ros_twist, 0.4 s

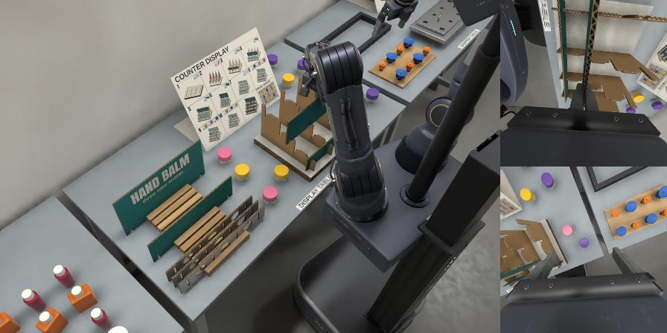R 435 -337 329, 20 -3 -98, -15 -99 0, 110. L 381 24 223, 3 -23 -97, 99 15 0, 4. Base. Camera -310 854 1183, 50 -38 -78, -61 -79 0

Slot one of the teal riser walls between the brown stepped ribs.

right_twist: {linear: {x: 0.000, y: -0.001, z: 0.000}, angular: {x: 0.00, y: 0.00, z: 0.00}}
right_gripper: {position: 0.110}
left_twist: {linear: {x: 0.013, y: -0.082, z: -0.006}, angular: {x: 0.00, y: 0.00, z: 0.00}}
left_gripper: {position: 0.000}
cmd_vel: {linear: {x: 0.000, y: 0.000}, angular: {z: 0.000}}
